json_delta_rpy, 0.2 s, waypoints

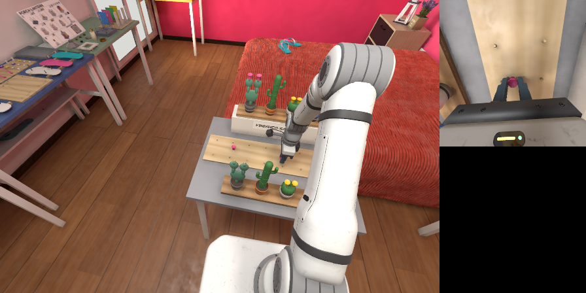R 564 -37 33, 0 0 -100, 100 -5 0, 22. Base. Camera 0 162 752, 63 10 -77, 16 -99 0

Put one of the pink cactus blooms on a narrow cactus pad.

{"arm": {"position": {"x": 0.2, "y": 0.0, "z": 8.7}, "rotation": {"roll": 0.0, "pitch": 0.1, "yaw": 0.0}, "grip": 0.15}, "base": {"forward": 0.1, "left": 0.0, "turn_left": 0.0}}
